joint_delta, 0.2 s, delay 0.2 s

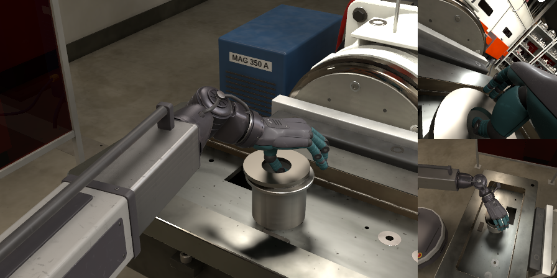R joints -12 89 174 -53 -57 70, 836 38 101, 29 -23 -93, 71 -59 38, 46, tips 15 17 122, 21 79 123, 4 77 123, -13 78 120, -27 78 107. Torso joints 558. Camera 14 -394 704, 68 53 -51, 60 -80 -4

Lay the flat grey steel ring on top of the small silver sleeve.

R497526498512482478501t500500500i500500500m500500500r500500500l500502500
